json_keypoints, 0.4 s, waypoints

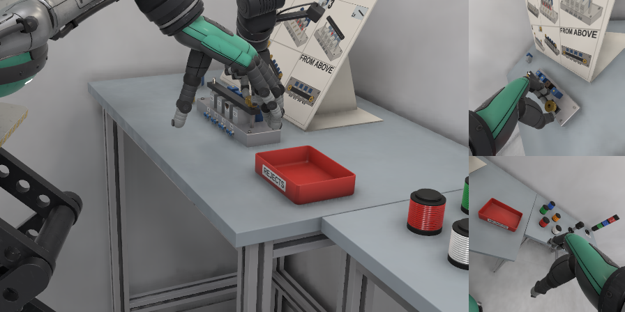R 410 -170 187, 0 0 -100, 99 17 0, 96, tips 15 -12 123, 21 106 124, 4 106 125, -13 107 122, -28 104 102. L 461 256 92, 0 0 -100, 17 -98 0, 24, tips 15 -27 124, 23 -66 126, 6 -66 125, -10 -43 56, -22 -42 51. Camera 410 -1021 466, 1 93 -36, 100 -1 2
{"right": {"points": [409.8, -170.6, 306.9, 352.8, -180.1, 186.7, 467.1, -160.4, 187.0], "thumb": [14.9, -12.0, 123.1], "index": [21.1, 105.6, 124.2], "middle": [4.0, 106.3, 125.3], "ring": [-12.5, 106.7, 121.6], "little": [-28.2, 104.4, 102.2]}, "left": {"points": [461.0, 256.3, 211.6, 465.1, 234.3, 91.7, 457.4, 277.7, 91.5], "thumb": [14.7, -27.3, 124.2], "index": [23.5, -66.5, 125.6], "middle": [5.8, -66.3, 125.3], "ring": [-10.5, -43.3, 55.8], "little": [-21.9, -41.7, 50.9]}}

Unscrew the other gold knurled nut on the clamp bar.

{"right": {"points": [409.7, -170.7, 306.7, 352.7, -180.2, 186.6, 467.0, -160.5, 186.9]}, "left": {"points": [460.5, 256.2, 211.8, 465.3, 229.0, 91.9, 455.8, 282.6, 91.7], "thumb": [14.7, -22.2, 124.2], "index": [23.4, -71.8, 125.6], "middle": [5.8, -71.6, 125.3], "ring": [-10.5, -41.7, 59.3], "little": [-22.0, -40.2, 54.5]}}
